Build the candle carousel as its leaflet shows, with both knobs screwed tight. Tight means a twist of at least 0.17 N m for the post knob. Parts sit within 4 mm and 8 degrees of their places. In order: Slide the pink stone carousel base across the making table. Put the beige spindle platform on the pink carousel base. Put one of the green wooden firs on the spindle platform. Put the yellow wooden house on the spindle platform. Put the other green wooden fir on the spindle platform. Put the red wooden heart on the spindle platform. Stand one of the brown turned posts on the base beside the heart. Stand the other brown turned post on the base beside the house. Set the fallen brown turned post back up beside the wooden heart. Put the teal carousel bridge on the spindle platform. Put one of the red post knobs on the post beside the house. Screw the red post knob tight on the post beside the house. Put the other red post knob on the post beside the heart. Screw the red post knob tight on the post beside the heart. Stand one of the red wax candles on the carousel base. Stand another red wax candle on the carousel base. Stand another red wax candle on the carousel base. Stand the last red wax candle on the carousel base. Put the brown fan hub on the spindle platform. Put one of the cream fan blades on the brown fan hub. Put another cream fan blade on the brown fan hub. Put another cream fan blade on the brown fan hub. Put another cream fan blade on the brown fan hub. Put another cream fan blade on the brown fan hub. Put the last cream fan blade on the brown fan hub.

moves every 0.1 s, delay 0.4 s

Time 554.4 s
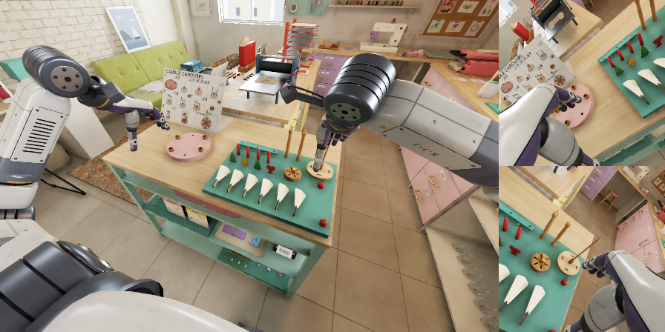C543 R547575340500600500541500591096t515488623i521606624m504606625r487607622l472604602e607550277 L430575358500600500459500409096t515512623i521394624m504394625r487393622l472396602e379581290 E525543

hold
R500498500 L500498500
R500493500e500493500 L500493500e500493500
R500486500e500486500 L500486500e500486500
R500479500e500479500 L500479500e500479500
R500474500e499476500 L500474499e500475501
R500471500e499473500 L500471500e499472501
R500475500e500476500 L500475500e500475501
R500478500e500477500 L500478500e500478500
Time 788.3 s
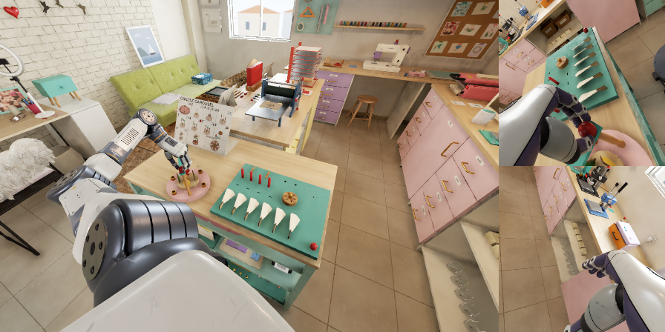C542 R613575276500600500592500538096t515488623i521606624m504606625r487607622l472604602e626541192 L429630389500600500405500532017t515468624i523436625m506437625r490458556l478458551e403585319 E551542

hold
Lt501477491m500511495
Lt500488496i499507498m500506498
L500500500499498500500t501500500i500500501m500501500
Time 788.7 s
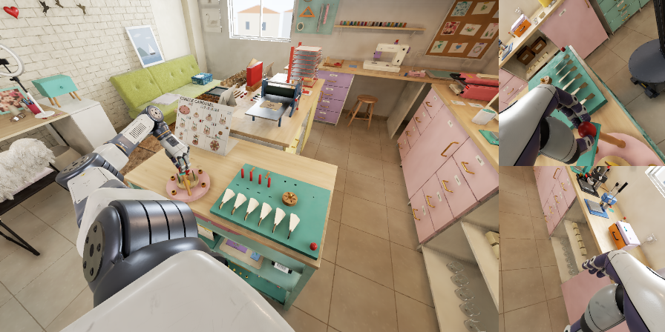C542 R613575276500600500592500538096t515488623i521606624m504606625r487607622l472604602e626541192 L428630389500600500413500550016t515468624i523436625m505437625r490457556l478458551e406580325 E551542

L500500500500486500500t500502500i500498500m500498500e494505490
L500500500500466500500t500503500i500496500m500496500
L499501500500452500500t500503500i500496500m500496500
L499500499500446500500i500497500m500497500e484527454
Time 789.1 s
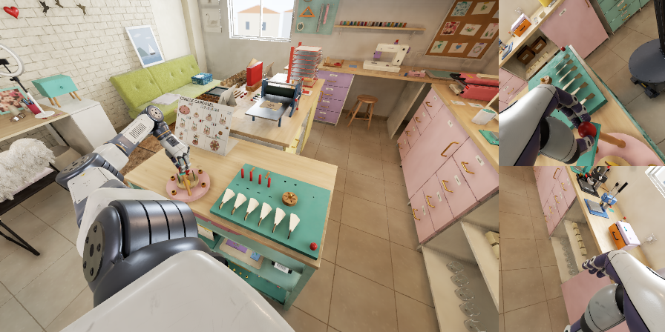C542 R613575276500600500592500538096t515488623i521606624m504606625r487607622l472604602e625541191 L428630389500600500413500550017t514469624i523436625m505437625r490457556l478458551e406580325 E551542

L499500500500445500500t500503500i500499500r500502502l500501502
L500500500500445500500m501499500r500502504l500501503
L501500500501445500500r500502507l501503504
L501500500501446501500l501501505e498519462
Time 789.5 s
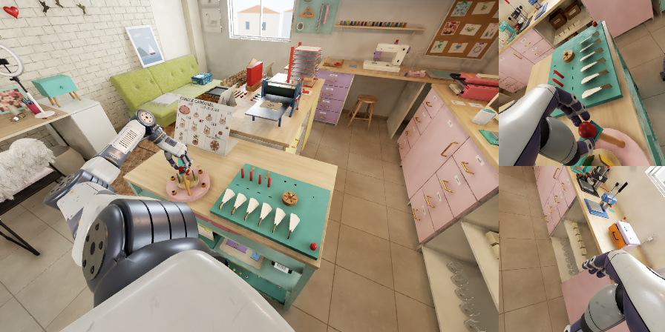C542 R613575276500600500592500538096t515488623i521606624m504606625r487607622l472604602e626541191 L428631389500600499400500504025t515473624i523432626m505433625r490457556l478458551e403586316 E551542

L501500500501446500500e506524470
L501500500500446500500r500500502l500500503
L501500501500446500500r500500502e511521490
L501500501500446501500r500500502l500500502
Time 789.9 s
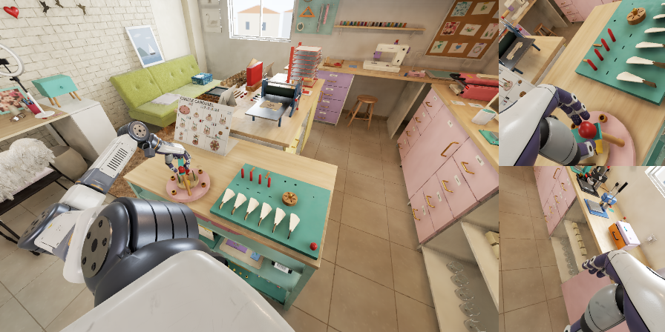C542 R613575276500600500592500538096t515488623i521606624m504606625r487607622l472604602e626541191 L428630389500600499425499434029t514475624i523431626m506431625r490459562l479461555e398595299 E551542

L501501501500446500500t501500500
L501500501500445501500
L500500501499445501500e514505531
L500500500499446501500
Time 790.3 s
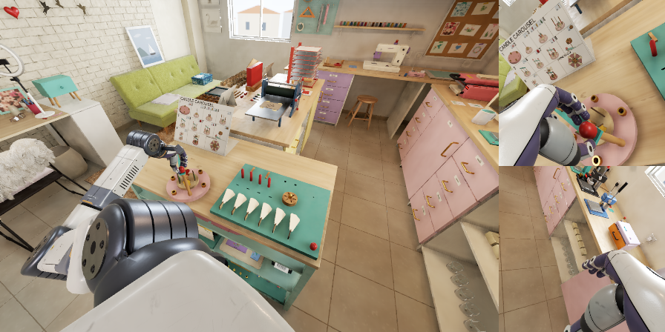C542 R613575276500600500592500538096t515488623i521606624m504606625r487607622l472604602e626541192 L428630389500600499490499401029t514475624i523431626m506431625r490459565l478461559e401603290 E551542

L500500500499457501500
L500500500499476501500
hold
L499500499
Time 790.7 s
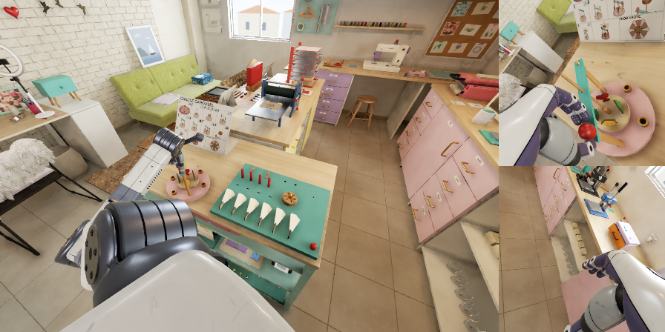C542 R613575276500600500592500538096t515488623i521606624m504606625r487607622l472604602e626541192 L429630389501600500561499421029t515475624i523431626m506431625r490459566l478461560e407609297 E551542

hold
hold
hold
L500501500500501500500t500496500i500506500m500505500
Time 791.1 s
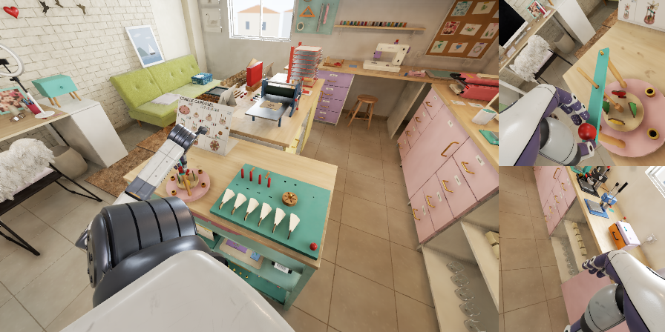C542 R613575276500600500592500538096t515488623i521606624m504606625r487607622l472604602e625541191 L428630389500600500582500443029t515475624i523431626m506431625r490459566l478461560e412610305 E551542

L500501499500503500500
L500501499500507500500t500496500i500506500m500505500
L500500499500512500500t500496500m500504500e491496490
L500501500500527500500t501487497i499507498m500505498r500500499l501500499
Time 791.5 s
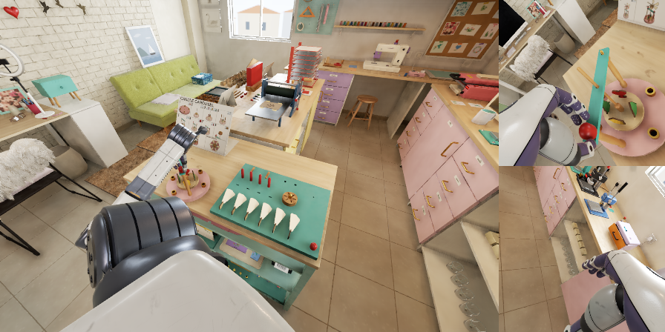C542 R613575276500600500592500538096t515488623i521606624m504606625r487607622l472604602e626541191 L429630389500600499582499442028t515475624i523431626m506432625r490459566l478461560e412610305 E551542

L499501500500543500500t502474490i498513495m499511495r500500497l501500497
L499500500500552500500t503468486i498517493m499514493
L499500499500553499500t502472488i498515494m500512494r500500497l500500497
L499500500500553499500t502473489i497516494m500514494r500500497e481481480
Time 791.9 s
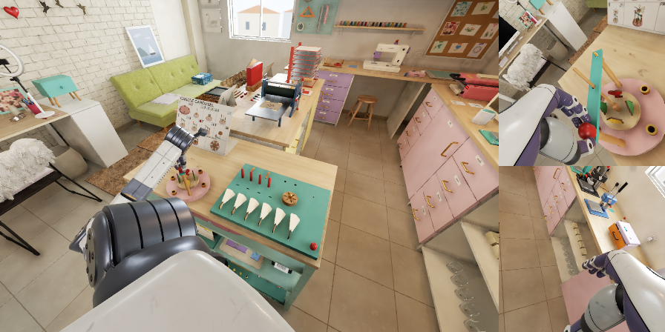C542 R613575276500600500592500538096t515488623i521606624m504606625r487607622l472604602e626541191 L429631389500600500574500432020t516472625i524437626m506437625r490459566l478461560e410609303 E551542

L499500500501553499500t501475490i497515495m500514494l500500498
L500500500501553499500t501477491i497514495m500513495r500500497l501499498
L500500500501553499500t500479493i497512496m500511496l501499498
L500500501500554499500t500481493i497511496m500510496r500499497l500499498
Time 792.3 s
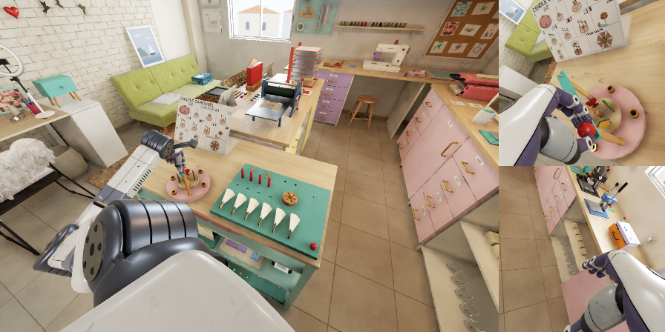C542 R613575276500600500592500538096t515488623i521606624m504606625r487607622l472604602e626541192 L429631389500600498513498401015t516468624i525438625m506437625r490460562l479461556e403605292 E551542

L499501501500554499500t500483495i498510497m500509497l500500498
L500501501500553499500t500484495m500508497l500499498
L501501500500554499500i498509497r499499498
L501501500499553499500t499485495l500499499
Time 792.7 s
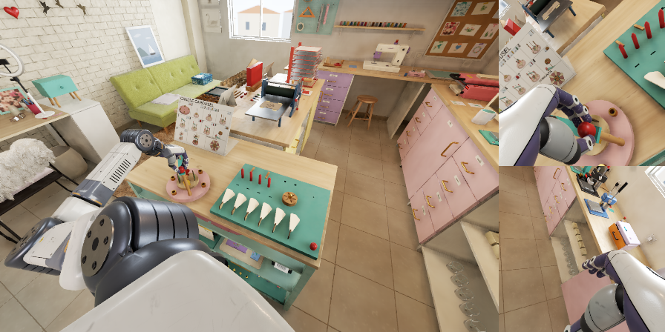C542 R613575276500600500592500538096t515488623i521606624m504606625r487607622l472604602e626541192 L428631389499600499443499418016t516469624i524438625m506437625r490459559l479460554e397597291 E551542

L500501501499553500500t499484495r500499499
L500501501500553500500t500483495i498509497m499508497r500499499
L500500501500550500500t501480494i498510497m499509497
L500500500500533500500t501480493m500509496
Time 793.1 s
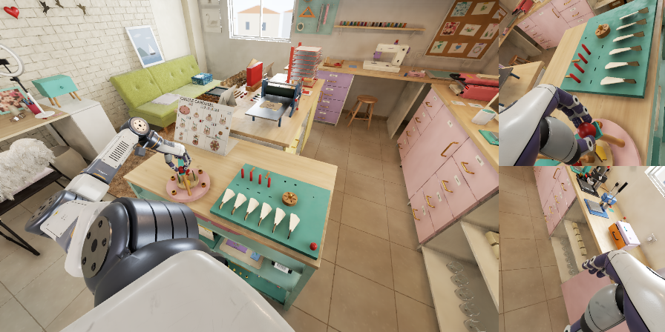C542 R613575276500600500592500538096t515488623i521606624m504606625r487607622l472604602e626541192 L428631389500600500402500478016t516470624i524439625m506438625r490458556l479459551e399591305 E551542

hold
hold
Lt500482494
hold
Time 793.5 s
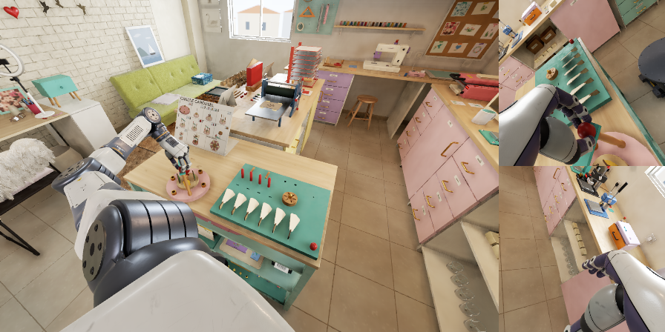C542 R613575276500600500592500538096t515488623i521606624m504606625r487607622l472604602e626541191 L428631389500600500411500546016t516469624i524439625m505438625r490457556l478458551e405582322 E551542

hold
L500500501500498500500t500491498i499505499m500504499
L500500500500493500500t501500500i500499500m500500501
L500501500500476500500t500502500i500498500m500498500e490510482
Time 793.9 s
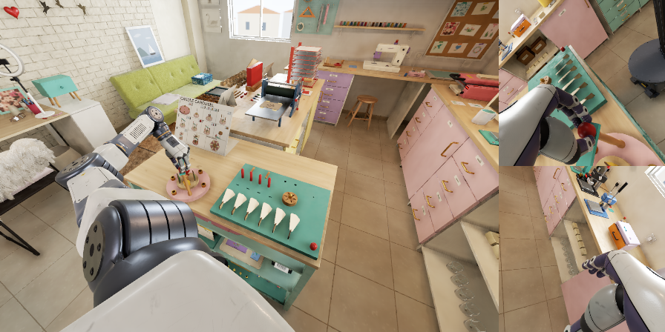C542 R613575276500600500592500538096t515488623i521606624m504606625r487607622l472604602e626541192 L429631389500600500414500550016t516469624i524439625m506438625r490457556l478458551e406580325 E551542

L500501499500459500500t500503500i500496500m500496500
L499501499500448500500t500504500i500496500m500496500
L499499499500446500500m500497500
L500499500500445500500t500501500i499496500r500502503l500501501e488521453
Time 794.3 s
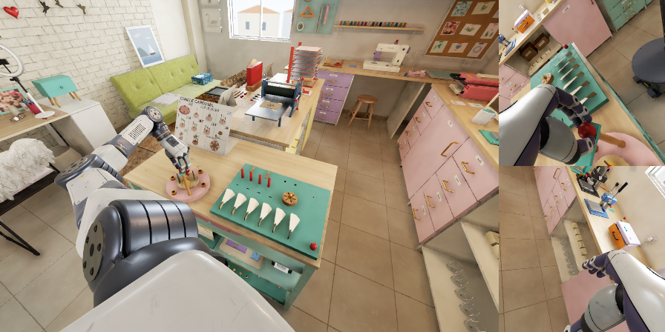C542 R613575276500600500592500538096t515488623i521606624m504606625r487607622l472604602e625541191 L428631389500600500410500544019t516471624i525437626m506436626r490457556l478458551e406581324 E551542

L500499500500446500500r500502506l501502505
L500500500500446500500t499500500i499499500m500499500r500501504l500501504e499524460
L500500500501446500500r500499505l500501503e505527467
L501500500501445500500r500500505l501502503
